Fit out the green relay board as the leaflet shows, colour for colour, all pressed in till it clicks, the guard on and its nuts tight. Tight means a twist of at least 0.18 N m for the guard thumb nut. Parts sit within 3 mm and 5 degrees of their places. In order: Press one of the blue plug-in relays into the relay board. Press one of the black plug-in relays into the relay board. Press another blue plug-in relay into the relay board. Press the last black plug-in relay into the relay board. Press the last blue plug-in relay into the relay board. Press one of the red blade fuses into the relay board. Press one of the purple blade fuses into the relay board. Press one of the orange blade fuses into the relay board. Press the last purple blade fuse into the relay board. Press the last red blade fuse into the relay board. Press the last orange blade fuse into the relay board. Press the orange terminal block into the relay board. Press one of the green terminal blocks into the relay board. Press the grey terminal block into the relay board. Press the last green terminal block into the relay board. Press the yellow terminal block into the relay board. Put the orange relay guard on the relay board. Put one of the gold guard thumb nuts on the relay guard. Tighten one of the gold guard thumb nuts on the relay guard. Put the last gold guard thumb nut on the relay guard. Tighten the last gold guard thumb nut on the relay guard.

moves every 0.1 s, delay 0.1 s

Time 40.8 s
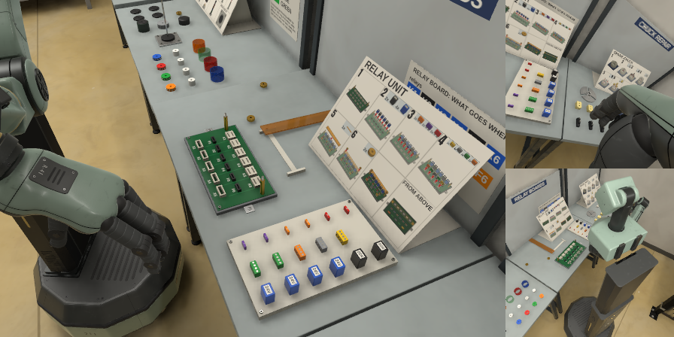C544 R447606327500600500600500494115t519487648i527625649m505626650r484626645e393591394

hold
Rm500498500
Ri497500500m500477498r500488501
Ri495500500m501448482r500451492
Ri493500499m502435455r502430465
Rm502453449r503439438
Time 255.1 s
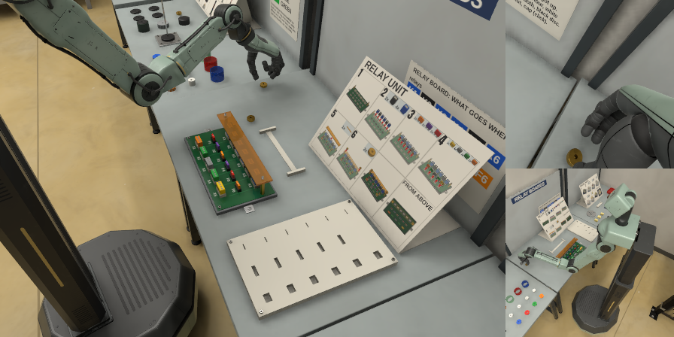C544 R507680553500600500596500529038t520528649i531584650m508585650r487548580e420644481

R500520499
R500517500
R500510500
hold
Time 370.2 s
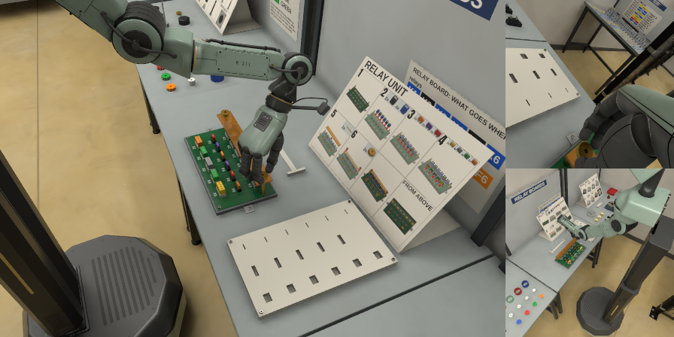C544 R503670421500600500431500428022t520535648i531576650m507576649r486551567e439587440

R499501500500464499500t500499500i500501500m500502500r500498506
R500500500500463499500t500499500i500501500r500497508
R499500501500463499500r500498508
R499501501500463499500m501501500r500499506
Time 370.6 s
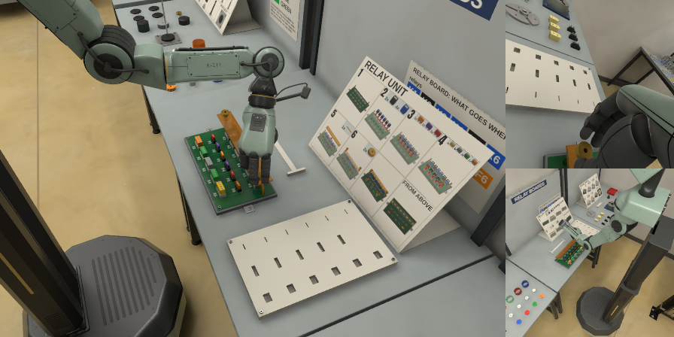C544 R503670422500600500484500401026t520533648i531579650m508579649r486549574e421600441

R499501500500463499500r500500504
R500500500500463499500
R500500500500463499500
R500501499500464499500r500500501
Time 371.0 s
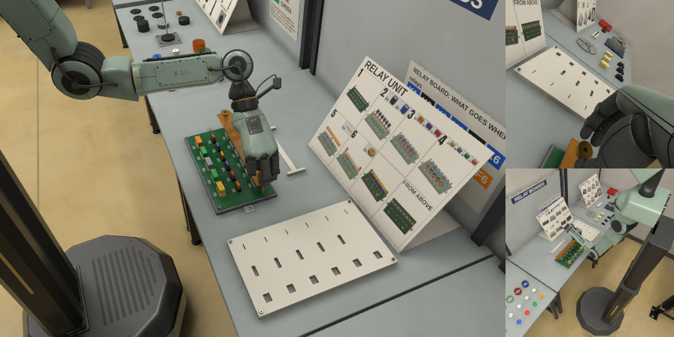C544 R502670422499600500540501408027t520533648i531579650m508580649r486548579e403608439

R500501500500466499500
R500500500500468499500
R500500500500470499500
R500500500501471499500
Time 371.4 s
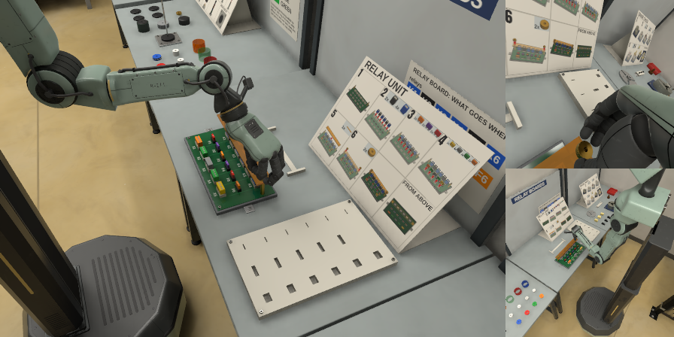C544 R502670422499600499579500439027t520533648i531579650m508580649r486548580e391611436

R500500499501473499500
R500500499501474499500
R500500500500474499500
R500499500500475499500
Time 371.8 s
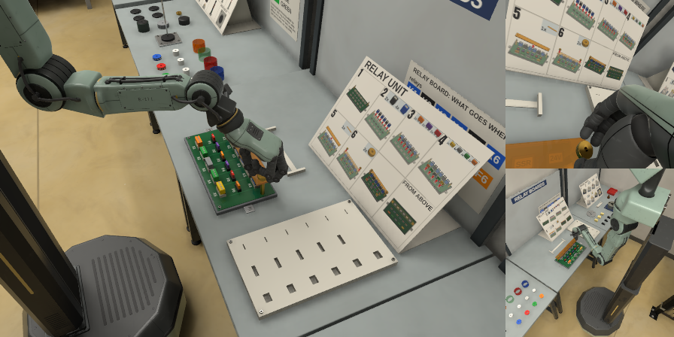C544 R502670421500600500597500477027t520533648i531579650m508580649r486548580e386612434

R500500500501475500500
R500500499501474500500
R501500499501473500500
R501500499500472500500
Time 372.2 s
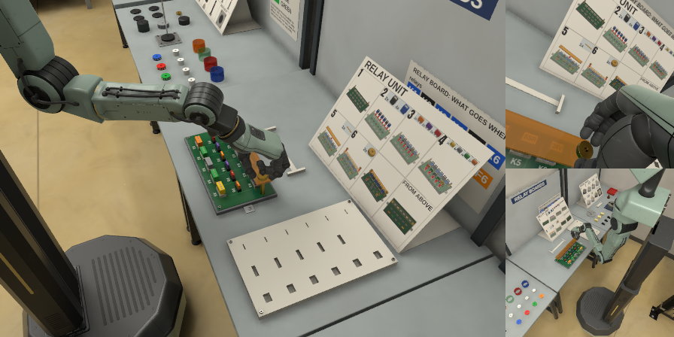C544 R502670421500600500599500517027t520533648i531579650m508580649r486548580e388612431

R500500499500471500500
R500500500501469501500
R500500500501466501500
R501500499500464501500
